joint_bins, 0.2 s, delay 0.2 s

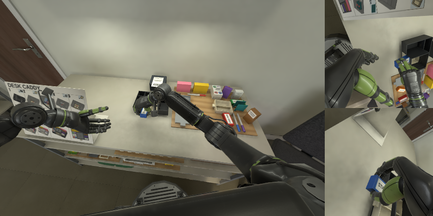R joints 45 11 -47 83 52 -69 -29, 517 43 78, 13 1 -99, 28 96 4, 34, tips 15 22 124, 23 70 125, 6 71 125, -10 42 56, -22 42 51. L joints 53 77 -61 122 96 -51 138, 427 192 206, 28 -93 -24, -11 -28 95, 96, tips 15 12 123, 21 -106 124, 4 -106 125, -13 -107 122, -28 -104 102. Torso joints 452. Base. Head -8 50. Camera 99 -8 617, 63 -9 -77, -14 -99 0

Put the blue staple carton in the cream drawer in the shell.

133 125 130 114 135 128 120 50 128 128 128 128 128 128 128 128 128 128 128 128 128 128 128 128 128 128 128 128 128 128 255 128 128 128 128 128 128 128 128 128 128 128 128 128 128 128 128 128 128 128 128 128
